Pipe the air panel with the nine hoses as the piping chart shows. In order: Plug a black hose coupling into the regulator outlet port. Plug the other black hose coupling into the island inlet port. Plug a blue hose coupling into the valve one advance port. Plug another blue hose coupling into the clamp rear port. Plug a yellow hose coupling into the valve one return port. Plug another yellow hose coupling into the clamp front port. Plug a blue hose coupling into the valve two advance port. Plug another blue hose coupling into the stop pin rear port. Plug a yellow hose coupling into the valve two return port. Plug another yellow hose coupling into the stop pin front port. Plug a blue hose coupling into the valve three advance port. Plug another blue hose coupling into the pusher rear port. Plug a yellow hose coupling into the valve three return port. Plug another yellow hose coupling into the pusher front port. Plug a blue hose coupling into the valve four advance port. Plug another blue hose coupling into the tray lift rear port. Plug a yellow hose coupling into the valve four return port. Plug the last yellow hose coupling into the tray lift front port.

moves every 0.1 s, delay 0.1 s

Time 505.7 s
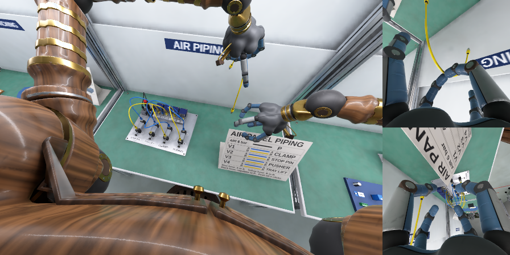C560 R562633330453584527412459476069t500456679i544500679m500545679r456500679e671539249 L558582383545580539411540521000t500508663i616500677m499491663r385500677e422525358

R492499502 L494484496504508499500
L495487497503507499500
L496490497502505499500
L497492498502503499500
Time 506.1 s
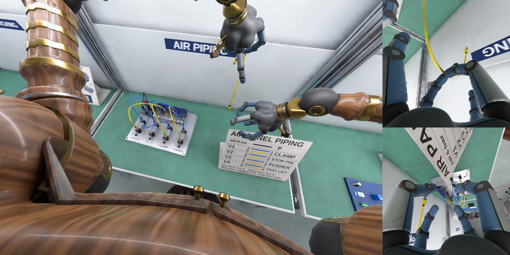C560 R561633331453584527412459476069t500456679i544500679m500545679r456500679e671539251 L556577382550578538414539532000t500508663i616500677m499491663r385500677e417525357

hold
L498499499
L498499499500501500500
hold
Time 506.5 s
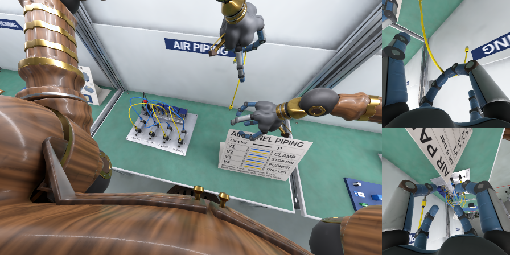C560 R561633331453584527412459476069t500456679i544500679m500545679r456500679e671539251 L556576382551578538415539534000t500508663i616500677m499491663r385500677e416526357

hold
hold
hold
R499499499
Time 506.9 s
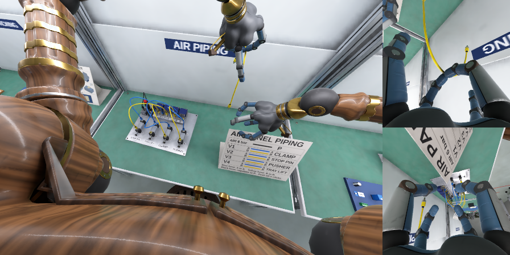C560 R561633331453584527412459476069t500456679i544500679m500545679r456500679e671539251 L556576382551578538415539534000t500508663i616500677m499491663r385500677e416526357

R500499498
hold
hold
hold
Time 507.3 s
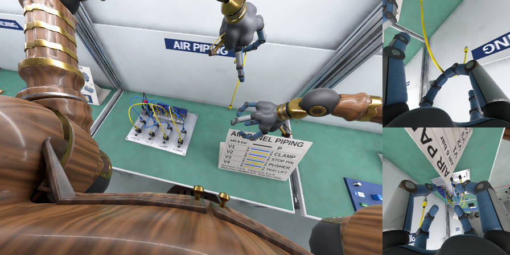C560 R561633331453584527412459476069t500456679i544500679m500545679r456500679e671539250 L556576382551578538415539534000t500508663i616500677m499491663r385500677e416526357

hold
B497504506
B491514521
B484527539
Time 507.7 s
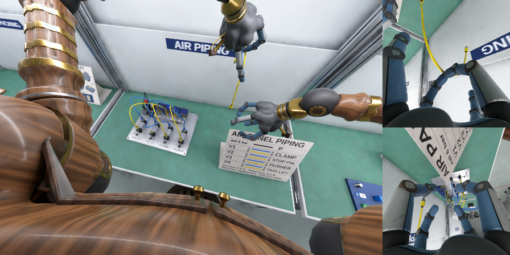C560 R560633331453584527412458476069t500456679i544500679m500544679r456500679e668539250 L555576382550578538414539534000t500508663i616500677m499491663r385500677e413525356

B478536552
B475540559
B475540558
B479534550
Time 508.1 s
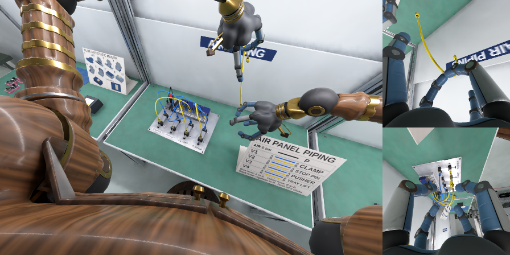C560 R561632330454584527412459476069t500456679i544500679m500545679r456500679e672539250 L555575382551577537415540534000t500508663i616500677m499491663r385500677e416526355

B485524535
B493510517
hold
hold
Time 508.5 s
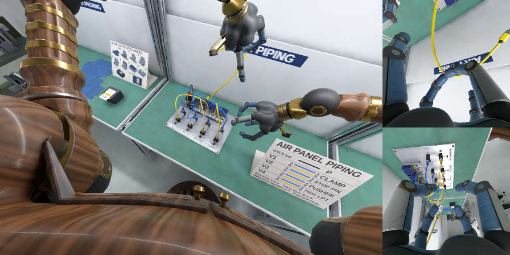C560 R563633331454584527412459476069t500456679i544500679m500545679r456500679e673540250 L557575382551577537415540534000t500508663i616500677m499491663r385500677e419526358

hold
hold
hold
hold
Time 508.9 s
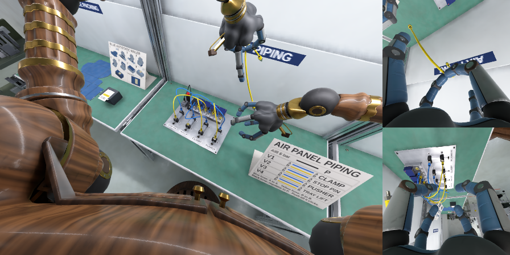C560 R560633331453584527412459476069t500456679i544500679m500545679r456500679e670539250 L555576382551578538415539534000t500508663i616500677m499491663r385500677e415526356

hold
hold
hold
hold
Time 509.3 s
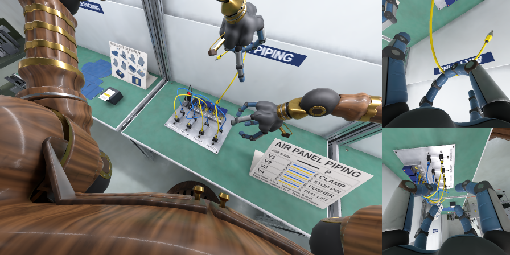C560 R561633331453584527412459476069t500456679i544500679m500545679r456500679e671539250 L556576382551578538415539534000t500508663i616500677m499491663r385500677e416526357

hold
hold
hold
hold
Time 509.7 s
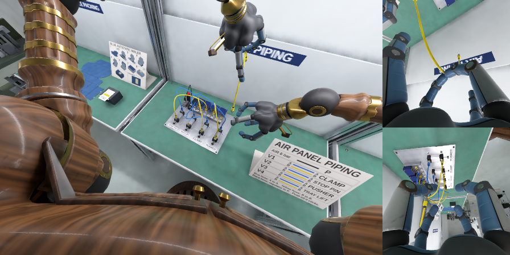C560 R561633331453584527412459476069t500456679i544500679m500545679r456500679e671539250 L556576382551578538415539534000t500508663i616500677m499491663r385500677e416526357

R504499505 L500499502
R510500512 L500499506
R515500520 L501500510
R520500527e501508505 L502499513
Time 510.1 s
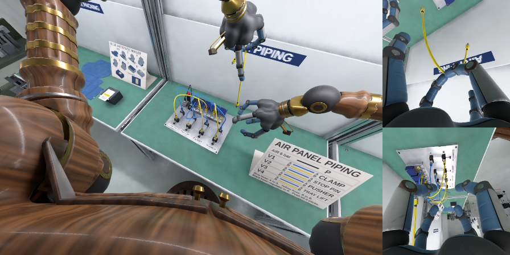C560 R565633336453584527412459476069t500456679i544500679m500545679r456500679e671541250 L556576385551578537415539534000t500508663i616500677m499491663r385500677e416527357

R526499534e500511508 L503499517
R530499540e501516510 L503500520
R528500544e500518516 L504500520
R521500547e497518525 L505499520
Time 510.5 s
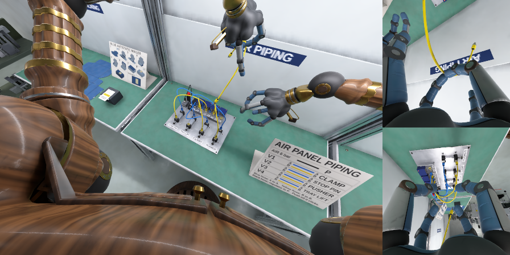C560 R578633354453584526412458476069t500456679i544500679m500545679r456500679e671547254 L558576394551578537415539534000t500508663i616500677m499491663r385500677e419529359

R509499547e492514535 L504499521
R498499544e489507538 L502499521
R489499538e487504538 L501499518
R484498530e487504534 L501499513501500499500
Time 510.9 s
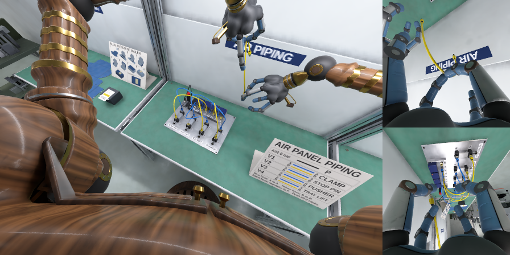C560 R578633373453584526412458476069t500456679i544500679m500545679r456500679e667551269 L560576403551578537415539534000t500508663i616500677m499491663r385500677e422531360

R484498518e489502526 L502499508
R486499508501501500500e493501516 L501499506
R492499502 L500498502501499500500
hold
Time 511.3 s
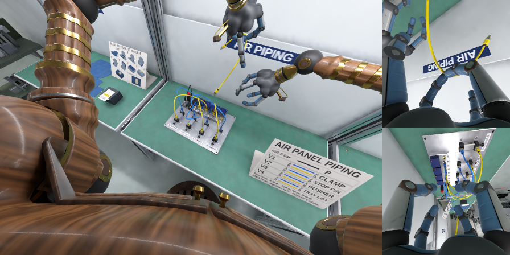C560 R573634379453584527412458477069t500456679i544500679m500545679r456500679e664551275 L562576406551577538415539534000t500508663i616500677m499491663r385500677e423532360

hold
hold
hold
hold
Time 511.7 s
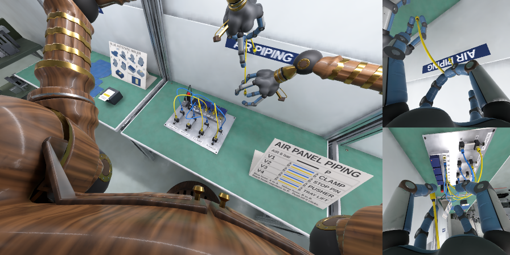C560 R573633379453584527412458477069t500456679i544500679m500545679r456500679e664551275 L562576406551577538414539534000t500508663i616500677m499491663r385500677e423531360

R498499500
R497499500 L497499499
L496499499
hold
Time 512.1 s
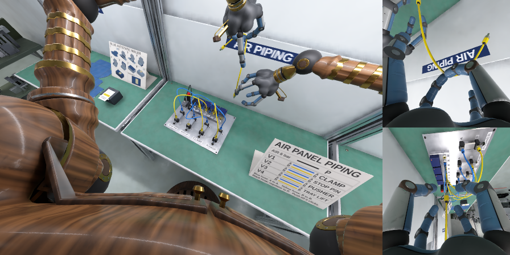C560 R573633379453584527412458477069t500456679i544500679m500545679r456500679e664551276 L561576406551577538414539534000t500508663i616500677m499491663r385500677e423532360

hold
L499499499
hold
hold
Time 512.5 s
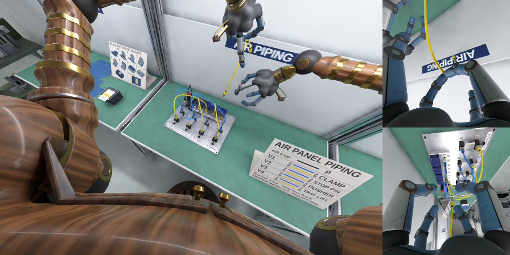C560 R573634379453584527412458477069t500456679i544500679m500545679r456500679e664551276 L561576406551577538414539534000t500508663i616500677m499491663r385500677e423532360

hold
hold
hold
hold
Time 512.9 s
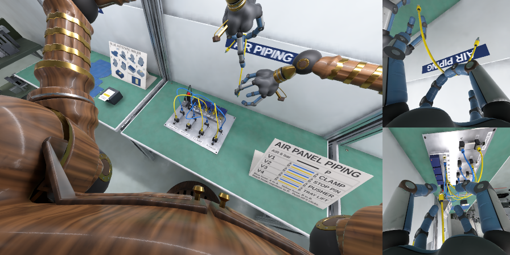C560 R573633379453584527412458477069t500456679i544500679m500545679r456500679e664551276 L561576406551577538414539534000t500508663i616500677m499491663r385500677e423532360

hold
hold
hold
hold
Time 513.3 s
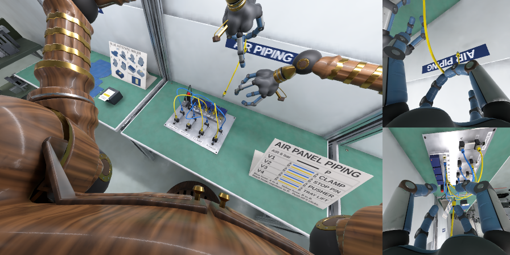C560 R573633379453584527412458477069t500456679i544500679m500545679r456500679e664551276 L561576406551577538414539534000t500508663i616500677m499491663r385500677e423532360

hold
hold
hold
hold
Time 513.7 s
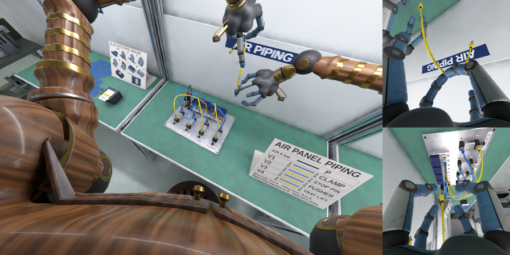C560 R573633379453584527412458477069t500456679i544500679m500545679r456500679e664551276 L561576406551577538414539534000t500508663i616500677m499491663r385500677e423532360

hold
hold
hold
hold
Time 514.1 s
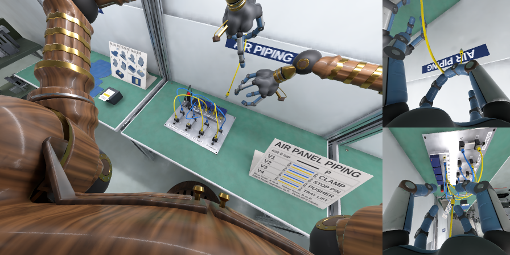C560 R573633379453584527412458477069t500456679i544500679m500545679r456500679e664551276 L561576406551577538414539534000t500508663i616500677m499491663r385500677e423532360

hold
hold
hold
hold
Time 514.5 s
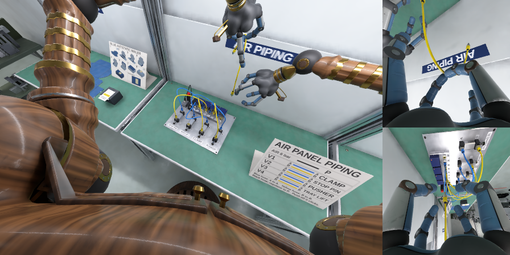C560 R573633379453584527412458477069t500456679i544500679m500545679r456500679e664551276 L561576406551577538414539534000t500508663i616500677m499491663r385500677e423532360

hold
hold
hold
hold
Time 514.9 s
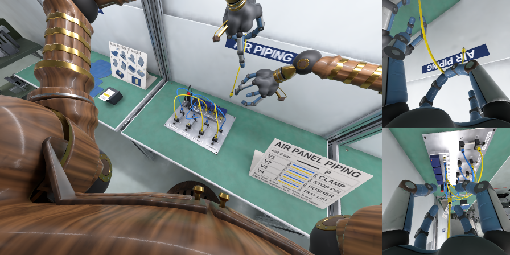C560 R573633379453584527412458477069t500456679i544500679m500545679r456500679e664551276 L561576406551577538414539534000t500508663i616500677m499491663r385500677e423532360

hold
hold
hold
hold
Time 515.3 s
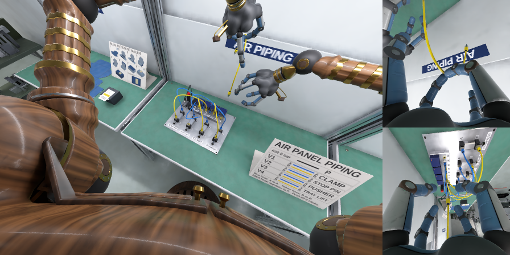C560 R573633379453584527412458477069t500456679i544500679m500545679r456500679e664551276 L561576406551577538414539534000t500508663i616500677m499491663r385500677e423532360

hold
hold
hold
hold
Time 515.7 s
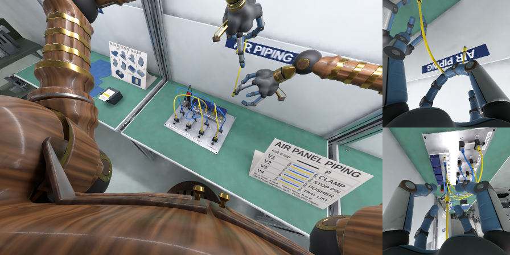C560 R573633379453584527412458477069t500456679i544500679m500545679r456500679e664551276 L561576406551577538414539534000t500508663i616500677m499491663r385500677e423532360

hold
hold
hold
hold
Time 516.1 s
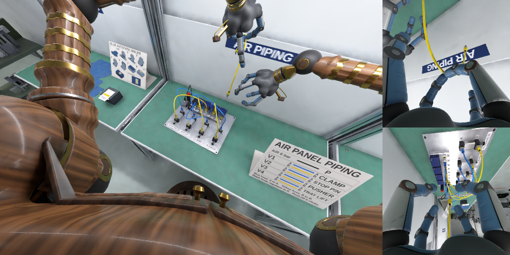C560 R573633379453584527412458477069t500456679i544500679m500545679r456500679e664551276 L561576406551577538414539534000t500508663i616500677m499491663r385500677e423532360

hold
hold
hold
hold
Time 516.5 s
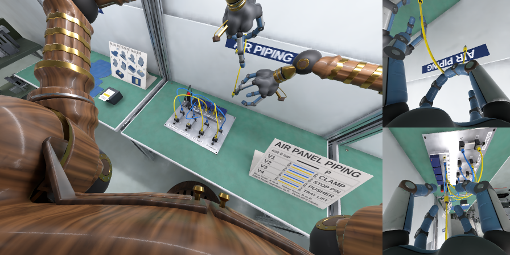C560 R573633379453584527412458477069t500456679i544500679m500545679r456500679e664551276 L561576406551577538414539534000t500508663i616500677m499491663r385500677e423532360

hold
hold
hold
hold
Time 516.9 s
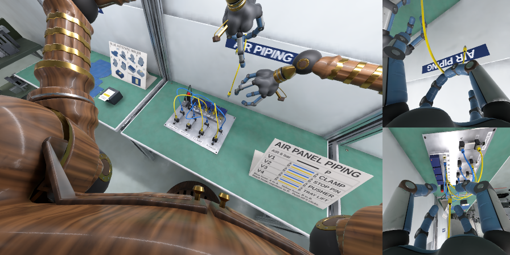C560 R573633379453584527412458477069t500456679i544500679m500545679r456500679e664551276 L561576406551577538414539534000t500508663i616500677m499491663r385500677e423532360

hold
hold
hold
hold
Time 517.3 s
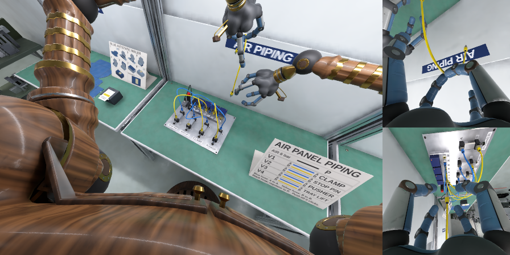C560 R573633379453584527412458477069t500456679i544500679m500545679r456500679e664551276 L561576406551577538414539534000t500508663i616500677m499491663r385500677e423532360

hold
hold
hold
hold
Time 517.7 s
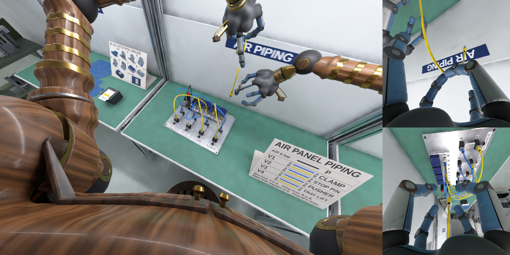C560 R573633379453584527412458477069t500456679i544500679m500545679r456500679e664551276 L561576406551577538414539534000t500508663i616500677m499491663r385500677e423532360

R497499500i499500500
R488500504500500499500t500505500i495500500m500495500r504500500
R479502509
R476504511500500499500t500505500i495500500m500495500r504500500e485499527
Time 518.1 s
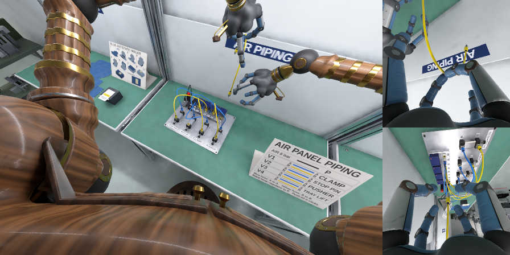C560 R568634381453584527412459476063t500459679i541500679m500541679r458500679e661551280 L561576406551577538414539534000t500508663i616500677m499491663r385500677e423532360

R479506510500500499500t500504500i496500500m500495500r505500500
R484507507500500499500t500502499i496500499m500497499r503500499
R488507505t500509497i486500495m500487495r513500495 L499498498
R494504502t500501500i498500500m500498500r501500500
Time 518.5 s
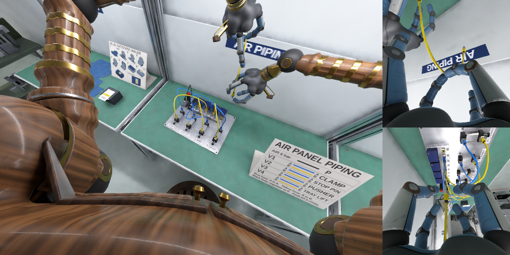C560 R561637385454585526412460477051t500464678i534500678m500535677r464500677e657551287 L561576406551577538414539534000t500508663i616500677m499491663r385500677e423531360

Rt500505498i492500497m500492497r508500497
Rt500496502i506500503m500505503r496500503
Ri505500502
hold
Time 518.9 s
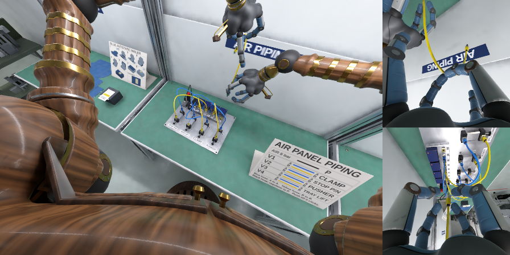C560 R561638385454585527412460477050t500464678i534500678m500534678r466500678e657552288 L561576406551577538414539534000t500508663i616500677m499491663r385500677e423531360

Rt500502501i497500501m500498501r502500501
Rt500509500i490500500m500491500r508500500
Rt500512500i487500500m500487500r512500500
Rt500513500i487500500m500487500r513500500
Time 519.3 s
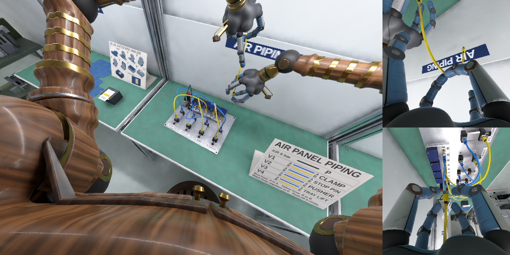C560 R561638385454585527412460477042t500469679i530500679m500531679r469500679e657552288 L561576406551577538414539534000t500508663i616500677m499491663r385500677e423532360

Rt500512500i487500500m500487500r513500500
Ri496500499m500493499r508500499
Rt500507497i489500495m500489495r510500495
Rt500503499i495500499m500496499r502500499
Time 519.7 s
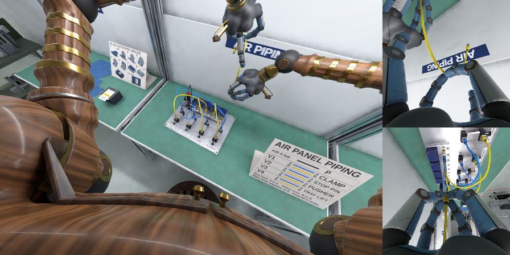C560 R561638385454585527412460477014t500483679i517500678m500517679r482500679e657552288 L561576406551577538414539534000t500508663i616500677m499491663r385500677e423532360

Rt500504498i494500497m500494497r506500497
Rt500510495i486500492m499486492r515500492
Rt500514492i479500487m499479487r522500487
Rt500511493i483500490m499483490r517501490
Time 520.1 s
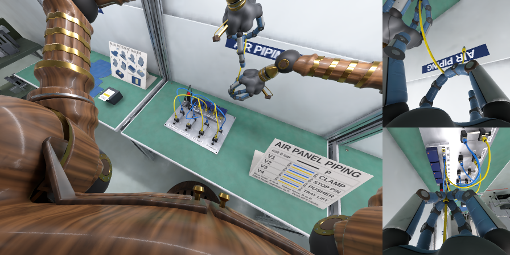C560 R561638385454585527412460477010t500485678i515500678m501515677r485499677e657552288 L561576406551577538414539534000t500508663i616500677m499491663r385500677e423532360

Rm499484491r516502491
hold
Rt500511494
Rr516503491
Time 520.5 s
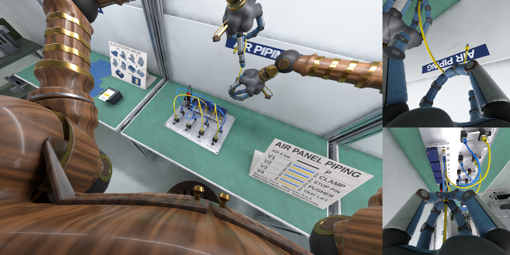C560 R561638385454585527412460477010t500485678i515500678m501514677r485498677e657552288 L561576406551577538414539534000t500508663i616500677m499491663r385500677e423532360

hold
hold
hold
hold
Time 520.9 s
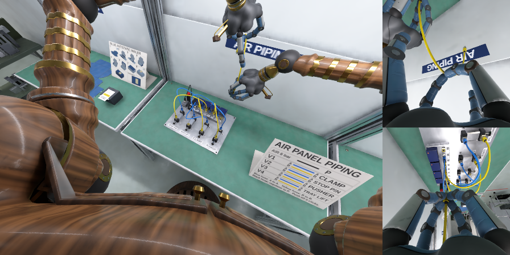C560 R561638385454585527412460477010t500485678i515500678m501515677r485499677e657552288 L561576406551577538414539534000t500508663i616500677m499491663r385500677e423532360

Ri484498490r516504491
hold
hold
hold
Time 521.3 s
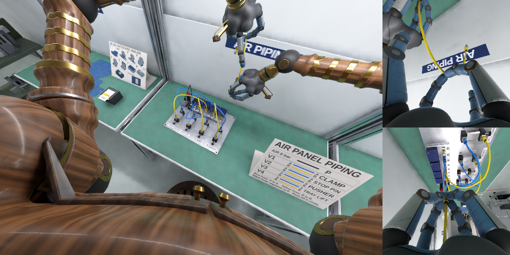C560 R561638385454585527412460477010t500485678i515500678m501515677r485499677e657552288 L561576406551577538414539534000t500508663i616500677m499491663r385500677e423532360

R498506499500501499500 L498508499502505499500
R497514500499503498500 L496518500503509498500
R496522500499504497500m497484491e492502512 L494527502504513498500e485529504
R496527501499504497500e490502514 L493533503506516498500e482533503
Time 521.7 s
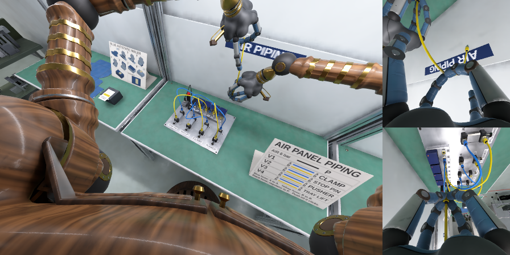C560 R561644386457586527410462480010t500485678i515500678m501515677r485499677e655552290 L560583407556575535420539546000t500508663i616500677m499491663r385500677e418539361

R496529501499505497500 L493536503507517497500e483541503
R496528500499505496500 L494536502506518496500e484544502
R496528499499505496500t500512493i482498489m497483490r517504490 L494536501506518497500
R497529500499505497500 L494536502506517497500
